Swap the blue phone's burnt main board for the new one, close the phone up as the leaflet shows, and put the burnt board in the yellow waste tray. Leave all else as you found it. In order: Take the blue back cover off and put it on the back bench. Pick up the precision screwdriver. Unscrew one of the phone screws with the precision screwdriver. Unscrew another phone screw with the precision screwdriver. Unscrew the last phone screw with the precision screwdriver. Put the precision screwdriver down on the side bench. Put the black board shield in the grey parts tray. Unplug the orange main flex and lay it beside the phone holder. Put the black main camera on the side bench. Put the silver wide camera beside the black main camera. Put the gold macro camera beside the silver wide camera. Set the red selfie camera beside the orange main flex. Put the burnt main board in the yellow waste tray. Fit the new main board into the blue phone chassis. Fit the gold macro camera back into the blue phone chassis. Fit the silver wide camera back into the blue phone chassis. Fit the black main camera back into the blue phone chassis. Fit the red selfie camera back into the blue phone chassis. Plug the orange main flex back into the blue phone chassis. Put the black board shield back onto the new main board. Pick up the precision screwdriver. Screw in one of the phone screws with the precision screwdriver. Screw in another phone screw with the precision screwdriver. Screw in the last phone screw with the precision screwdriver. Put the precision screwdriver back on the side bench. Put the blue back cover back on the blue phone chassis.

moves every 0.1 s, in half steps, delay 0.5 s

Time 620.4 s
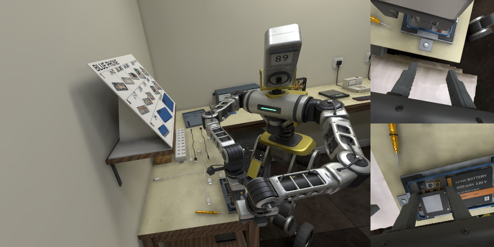C524 R524648381500600500496500600046e514591452 L532647356499594534600500504050e602602356

R500502500
hold
hold
hold
hold
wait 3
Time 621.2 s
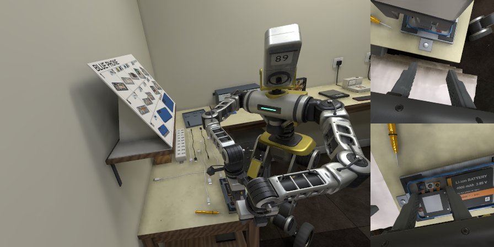C524 R524648381500600500496500600046e514592452 L532647356499594534600500504050e602602356

hold
hold
hold
hold
hold
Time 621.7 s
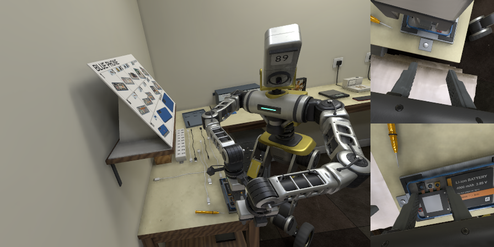C524 R524648381500600500496500600046e514592452 L532647356499594534600500504050e602602356

hold
hold
hold
hold
hold
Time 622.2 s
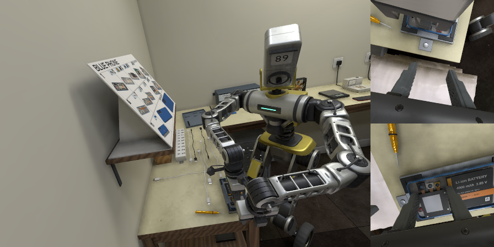C524 R524648381500600500496500600046e514592452 L532647356499594534600500504050e602602356

hold
hold
hold
hold
hold
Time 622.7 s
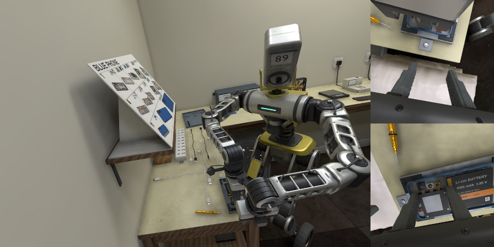C524 R524648381500600500496500600046e514592452 L532647356499594534600500504050e602602356

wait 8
R500502500
hold
hold
hold
hold
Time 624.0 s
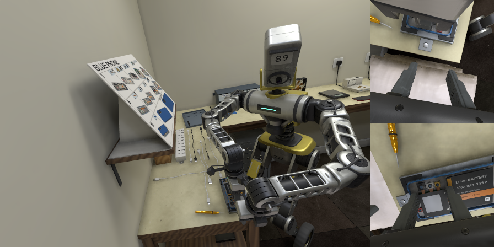C524 R524648381500600500496500600046e514592452 L532647356499594534600500504050e602602356

R501502502
hold
hold
hold
hold
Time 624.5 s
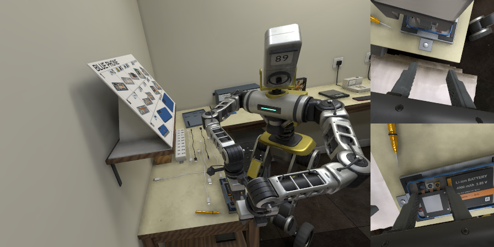C524 R524648381500600500496500600046e514592452 L532647356499594534600500504050e602602356

hold
hold
R498502501
hold
R497502499
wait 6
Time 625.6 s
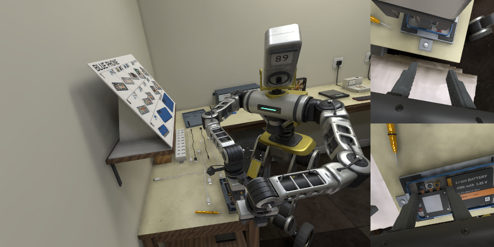C524 R524648381500600500497500600046e514592452 L532647357499594534600500504050e602602356

hold
hold
hold
R500502500500500500515
R500502500500500500503
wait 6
R500500500
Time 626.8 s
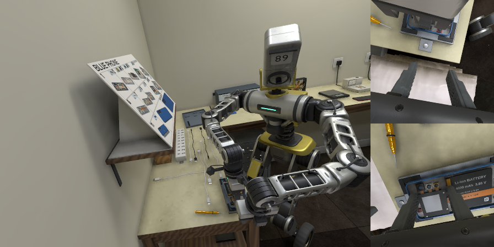C524 R524648381500600501497499600049e514592452 L532647356499594534600500504050e602602356

R500496500
R502492499
R502490499498500501481
R509494500
R513496500500500500460
R518498500500500500470
R518500500
R512502501
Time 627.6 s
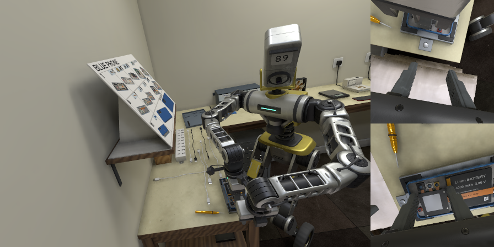C524 R524647381500600500497500600049e514591453 L532647356499594534600500504050e602602356

hold
R502502499
hold
hold
hold
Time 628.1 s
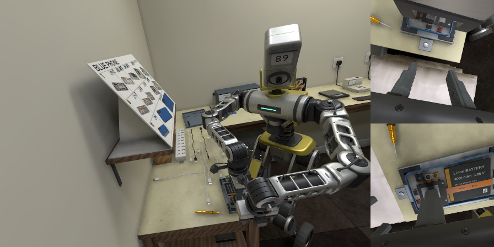C524 R528647381499600499497501600000e514591452 L532647356499594534600500504050e602602356

R500502500
R500504500
R500506500
R500508500
R500508500
R500506500
R500506500
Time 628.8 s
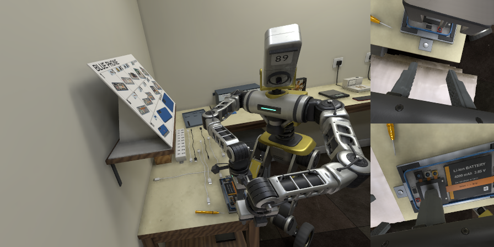C524 R528647381500600500497500600000e515591452 L532647356499594534600500504050e602602356

hold
R500508500
hold
R500506500
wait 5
R501502502 L498498496498496501500
R501496502 L497498495497494499500
R499486503 L497496495497492499500
R497478504 L495494496497488499500
R498472510500490500500 L494494497496480500500
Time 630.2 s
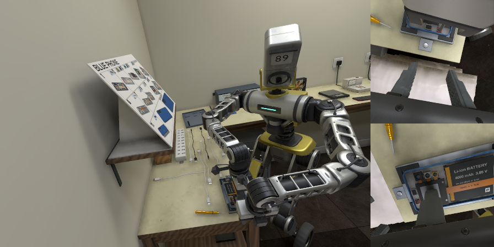C524 R528648381500600499497501600000e515592452 L532647356499594534600500504050e602602356

R500470521502480499514 L492494498493474499495
R497466533502476499507 L488492499491470496500
R497466542500476500495 L482488500491468496495
R497466545500476500500 L479488502491468496500
R498468539501476497504 L478488501491468496495
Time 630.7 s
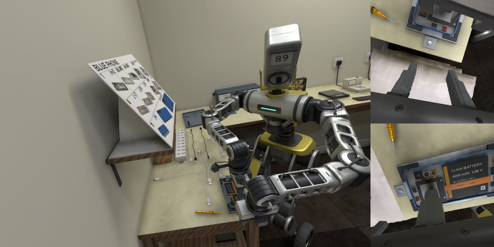C524 R528644382500600500493500600000e513589453 L530645355496595531599500515050e602602356

R499472532502476499500 L476490502491466496500
R499474528502476499504 L477492503489466497496
R500474525500476500500 L477494503489468497500e481486508
R500474525500478500503 L477496503491468496495
R500472525500478500500 L478500505493466495500
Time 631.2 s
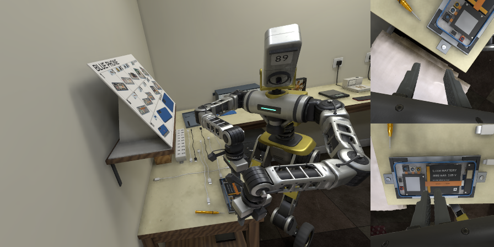C524 R527635393500600500471500596012e505585462 L526642355492597521590498544036e601600356

R500474525502476499504 L480504509496466493495
R500474525502476499500 L479504516497468495500
R501476522500476500504 L478504523497466495496
R500478521500476500500 L477504526496466493500
R500478521500476500503 L477506528496466493496
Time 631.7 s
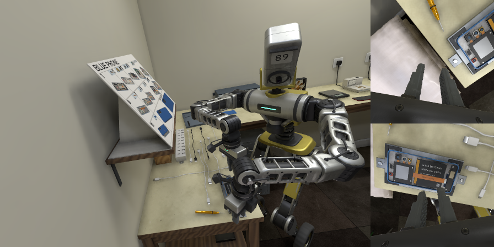C524 R527627400500600500450500586019e501581467 L519641356491599509570500571027e595597359

R501478520500476500500 L480508531494466494500
R500478518500476500500 L484508529496466493500
R500480516500476500500e496480514 L485508526497468495500
R499482514502478499500e499470514 L486510521497470495500
R502484512502478499500 L491516516498480496500
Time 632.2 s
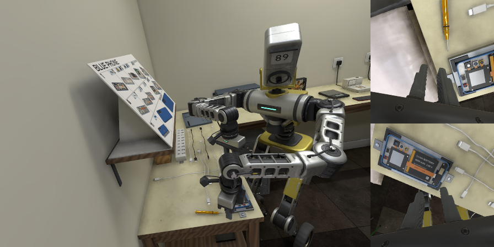C524 R527620407500600500431500572030e499578472 L513642362496600504544499590014e587597364

R503486510500480500500 L494520510
R501490506500484500500 L495520507
R500492504500488500500 L496518505500500500500
L498512501
L500504500
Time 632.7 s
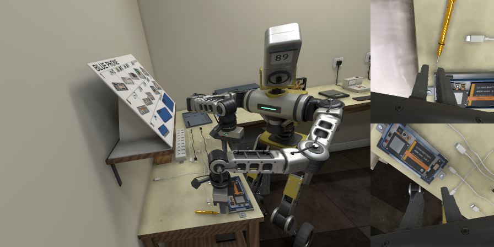C524 R527615411500600501416500555030e498573475 L509645369500600500517500599014e581598370

hold
hold
L498500501500500500503
L499504503
L499506503500500500494
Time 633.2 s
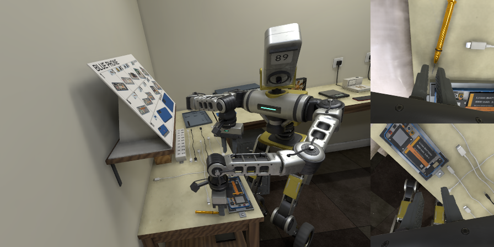C524 R527613412500600500412500547030e497573476 L508649370500600500516500599014e580600371

L499508503
L498510501500500500495
L500510500
hold
L502504499
hold
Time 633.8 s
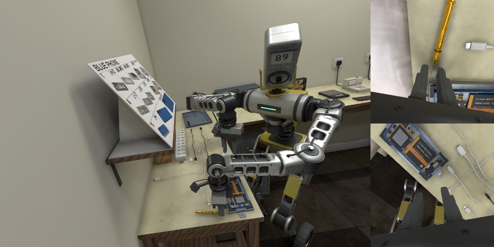C524 R527613412500600500412500547030e497573476 L508651370500600500516500599010e580600371

L500502500
hold
hold
L500500500500500500503
L500500500500500500503
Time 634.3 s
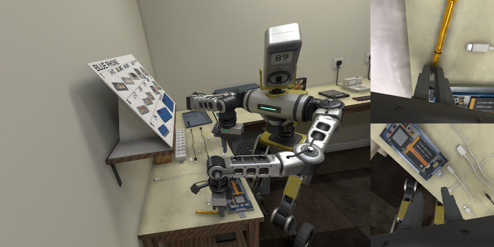C524 R527613412500600500412500547030e497573476 L508652370500600500516500599010e580601371

L500500500500500500489
hold
hold
hold
hold
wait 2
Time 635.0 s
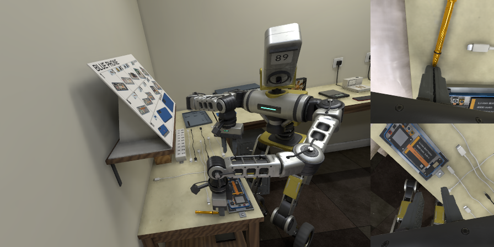C524 R527613412500600500412500547030e497573476 L508652370500600500516500599001e580601371

hold
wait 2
L500502500
hold
L500500500
L500494500e501490497
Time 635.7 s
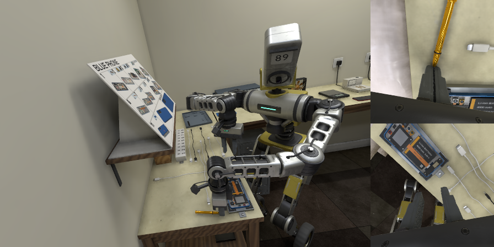C524 R527613412500600500412500547030e497573476 L508652370500600500516500599001e580601371

L500484500501500502500
L499472503501502511500
L500464504503504519500
L501462506507504526500
L500464509508506532500
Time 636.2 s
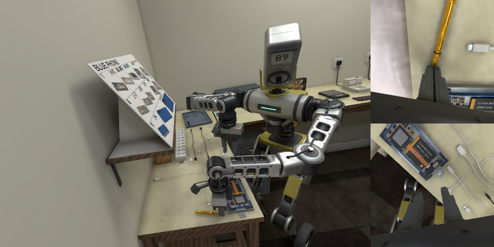C524 R527613412500600500412500547030e497573476 L508651370500600500516500599001e580600371

L502468512509506534500
L507474517508506532500
L506476520508508532500
L504478520511508533500
L505478518511506533500
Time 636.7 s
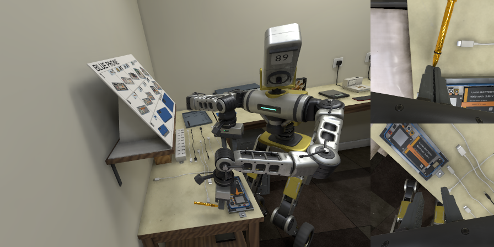C524 R527613412500600500412500547030e497573476 L508642372481598504520500598001e590600363

L505478518509506534500
L504480520511506533500
L507480521512508530500
L510478522512508532500
L510478522512506532500e552520495
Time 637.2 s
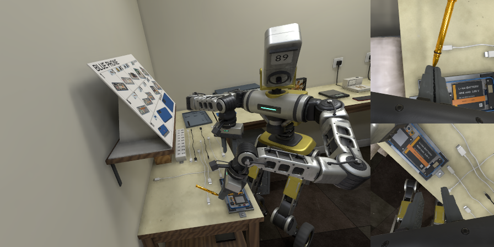C524 R527613412500600500412500547030e497573476 L509636377451586514526499597001e605607356

L512480523512506532500
L515480524512508532500
L515480524514508531500
L514480522512506532500
L512484523512506532500
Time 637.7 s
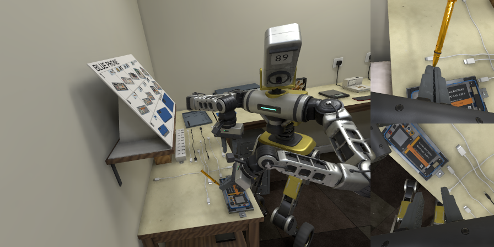C524 R527613412500600500412500547030e497573476 L512630383429566525532499595001e619613354

L513486525512508532500
L512486527512508532500
L510486527514506531500
L508490528513506529500
L506492524511506526500
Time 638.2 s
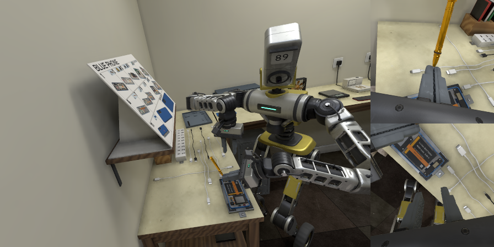C524 R527613412500600500412500547030e497573476 L515624389415537536539499592001e631620356

L504496520510506519500
L504498516508504514500
hold
hold
hold
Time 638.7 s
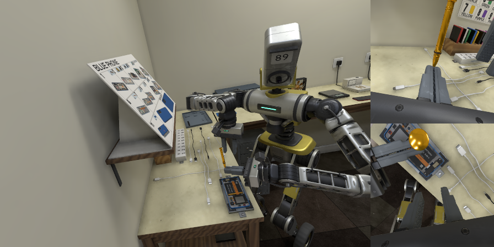C524 R527613412500600500412500547030e497573476 L518621396411508545545500589001e637630362

R499500498500500500503
R491500482
R481502465500500500496
R477504456
R476504454500500500495
R479506461
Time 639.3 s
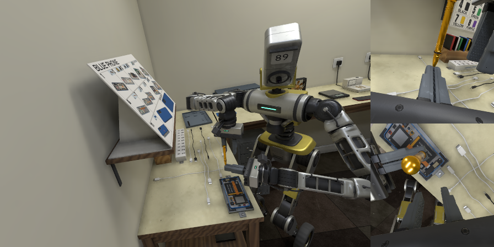C524 R527613412500600500412500547030e497573476 L519620398411501546546500589001e638635365

R484508470
R490506481
R494504489
hold
R499502498
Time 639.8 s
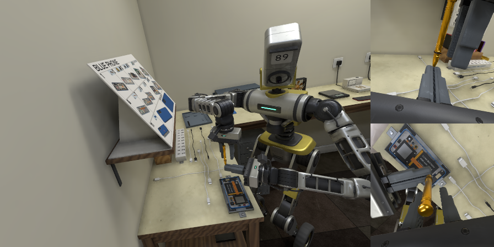C524 R522614402501600501412500547026e502573469 L519620398411501546546500589001e638635365

hold
hold
hold
R501500502500500500496
R499500503500500500491
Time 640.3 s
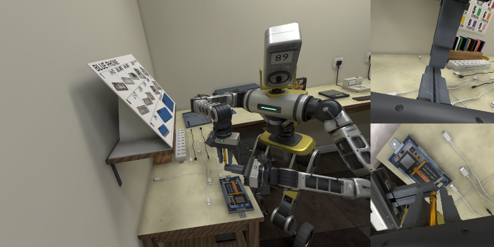C524 R520615398500600501412500547026e503574467 L519620398411501546546500589001e638635365

R498502501
hold
hold
hold
hold
R497500499
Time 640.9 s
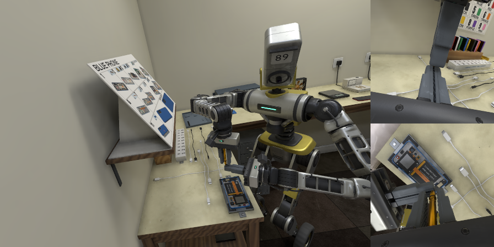C524 R520616398500600501412500547017e503574467 L519620398411501546546500589001e638635365

hold
R499502498
hold
R500500500
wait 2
R500500500500500500495
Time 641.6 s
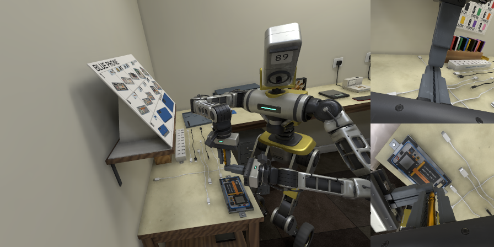C524 R519616398500600501412500547017e503574467 L519620398411501546546500589001e638635365

hold
hold
hold
R500500500500500500488
hold
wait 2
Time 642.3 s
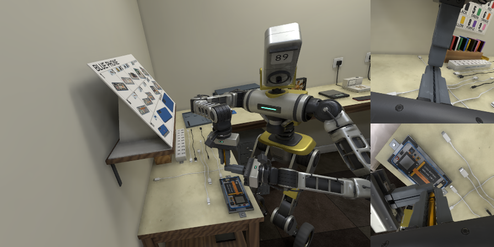C524 R519616398500600501412500547012e503574467 L519620398411501546546500589001e638635365

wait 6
L500498500501500502514
L500498500501500502508
L500500500
hold
L500500500500500500516
hold
hold
